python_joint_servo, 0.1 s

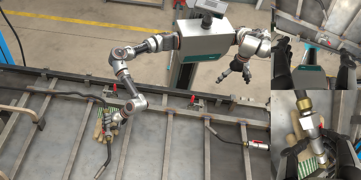R joints 112 67 -124 93 64 -94 128, 566 -690 65, -2 -61 -79, -20 -77 60, 29, tips 0 -24 145, 23 17 146, 0 23 147, -23 26 147. L joints 129 -9 -106 26 -52 115 -52, 564 -40 385, 0 0 -100, 0 -100 0, 126, tips 0 76 145, 23 -74 147, 0 -74 147, -23 -74 147. Torso joints 591. Base. Camera 1382 -700 1385, -62 12 -77, 15 99 4
right.servo_j([1.960, 1.171, -2.164, 1.625, 1.115, -1.634, 2.230])
right.gripper.move(0.029)
right.move_thumb(0.000, -0.024, 0.145)
right.move_index(0.023, 0.017, 0.146)
right.move_middle(0.000, 0.023, 0.147)
right.move_ring(-0.023, 0.026, 0.147)
left.servo_j([2.251, -0.159, -1.852, 0.453, -0.916, 2.006, -0.908])
left.gripper.move(0.126)
left.move_thumb(0.000, 0.076, 0.145)
left.move_index(0.023, -0.074, 0.147)
left.move_middle(0.000, -0.074, 0.147)
left.move_ring(-0.023, -0.074, 0.147)
torso.move(0.591)
base.move(0.000, 0.000, 0.000)

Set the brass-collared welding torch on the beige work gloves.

right.servo_j([1.948, 1.161, -2.166, 1.626, 1.098, -1.649, 2.283])
right.gripper.move(0.014)
right.move_thumb(0.000, 0.005, 0.132)
right.move_index(0.023, 0.010, 0.144)
right.move_middle(0.000, 0.006, 0.141)
right.move_ring(-0.023, 0.001, 0.137)
left.servo_j([2.253, -0.151, -1.849, 0.468, -0.916, 2.002, -0.902])
